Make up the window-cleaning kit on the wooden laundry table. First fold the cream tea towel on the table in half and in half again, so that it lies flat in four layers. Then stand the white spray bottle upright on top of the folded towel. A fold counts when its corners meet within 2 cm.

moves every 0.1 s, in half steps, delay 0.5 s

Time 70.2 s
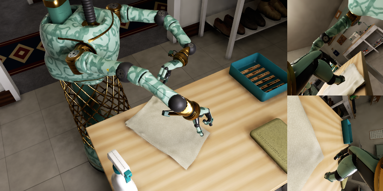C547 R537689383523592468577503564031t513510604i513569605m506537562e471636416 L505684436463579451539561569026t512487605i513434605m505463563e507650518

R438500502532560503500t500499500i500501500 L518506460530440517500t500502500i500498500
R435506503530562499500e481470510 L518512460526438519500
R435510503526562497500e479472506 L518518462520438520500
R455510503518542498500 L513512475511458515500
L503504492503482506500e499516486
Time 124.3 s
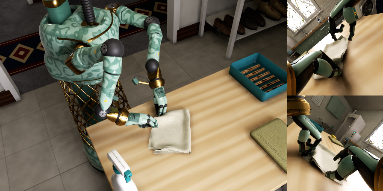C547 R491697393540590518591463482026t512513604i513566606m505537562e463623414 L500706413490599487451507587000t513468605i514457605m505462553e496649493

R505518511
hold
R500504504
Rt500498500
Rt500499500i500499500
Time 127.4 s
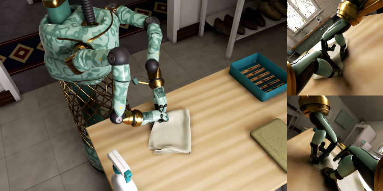C547 R502703401542587525590457497017t512519605i513560606m505537563e467629414 L500706413490599487451507587000t513468605i514457605m505462553e496649493

R494498503t500505500i501493500
R494498501t500505500i501493500e506506503
R494498501t500505500i501493499
R494500501t500505500i501493499
Rt500505500i501494498
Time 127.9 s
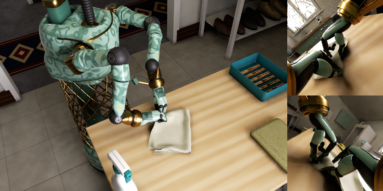C547 R501703401542587525590457497007t513525605i513552606m505537563e467629414 L500706413490599487451507587000t513468605i514457605m505462553e496649493

Rt500506500
Ri500499500
R498500504t501511497i502492497m500500499
Rt502518494i503485494m500500497
R500500502t502522491i503480490
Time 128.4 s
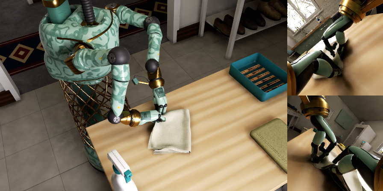C547 R500702401542587525590457497000t513531605i514543605m505537563e467629414 L500706413490599487451507587000t513468605i514457605m505462553e496649493

Rm500500497
Rm500500497
hold
Rm500500497
R498498502 L497494506
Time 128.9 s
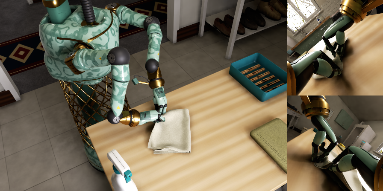C547 R500703401542587525590457497000t512531606i514542605m505537560e467629414 L500706413490599487451507587000t513468605i514457605m505462553e496649493

R498496502m500500497 L497478508
R500490502 L496466516499496494500t502479492i503517492
R500484502m500500498 L495468528497490486500t501488495i502509496m500501504e508472519
R500480502m500501498 L496476538496486479500t500500499i499496500m500502507e508474519
R502480500 L496488540494482477500t500504499i499492500m500500506
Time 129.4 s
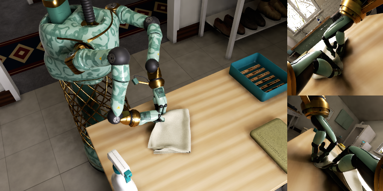C547 R500703401542587525590457497000t512532606i515543605m505537557e467629414 L500706413490599487451507587000t513468605i514457605m505462553e496649493

R502482496 L496496538492482475500t499506500i498491500m500500505
R502482496 L498496536492482475500t500508500i499490500m500500504
R502482496 L498496536494482475500t500507500i499493500m500500502
R502480498 L496498538494482475500t500505500i499495500m500500501
R502480498 L496496536494482475500t500506500i500495500
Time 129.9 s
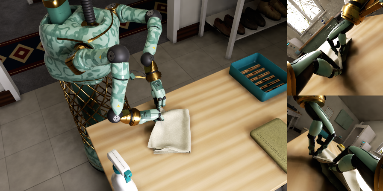C547 R501699401542587525590457497000t512532606i515543605m505538553e466626416 L500698420506598483444517581000t513468604i514454605m505464559e497641498

R502482498 L498496536494482475500i500496500
R502486498 L497498528496486479500
L499500514
R500498502 L500500504500498498500
hold
